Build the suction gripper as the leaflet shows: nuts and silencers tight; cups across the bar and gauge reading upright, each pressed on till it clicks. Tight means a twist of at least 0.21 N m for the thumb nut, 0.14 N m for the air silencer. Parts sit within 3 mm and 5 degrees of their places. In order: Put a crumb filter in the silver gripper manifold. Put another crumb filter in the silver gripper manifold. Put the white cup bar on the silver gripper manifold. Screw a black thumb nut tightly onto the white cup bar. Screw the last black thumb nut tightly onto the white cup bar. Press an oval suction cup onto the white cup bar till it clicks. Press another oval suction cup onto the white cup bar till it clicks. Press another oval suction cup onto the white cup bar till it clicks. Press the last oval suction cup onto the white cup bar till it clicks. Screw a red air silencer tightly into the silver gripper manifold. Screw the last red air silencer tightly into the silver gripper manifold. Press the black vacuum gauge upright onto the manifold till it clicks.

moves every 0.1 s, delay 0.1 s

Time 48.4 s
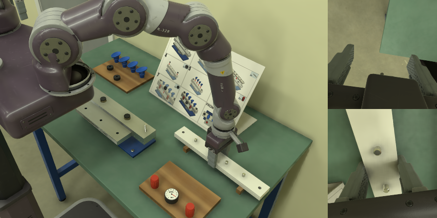C541 R545704419500600500427500432050e518582415 L351640555500600500572500430094e362526516

hold
R500499500
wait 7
R500495500
R500492500
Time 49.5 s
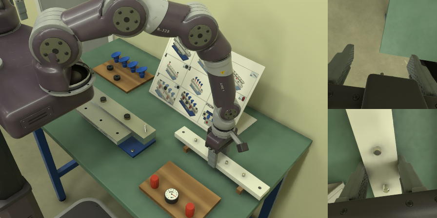C541 R545704419500600500426500432050e518583415 L351640555500600500572500430094e362526516

R500487500
R499483499
R499479500
R499480500
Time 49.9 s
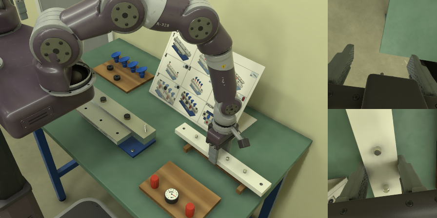C541 R545699419500600500426500432050e517578415 L352640555500600500572500430094e362526516

R499488500
hold
hold
hold
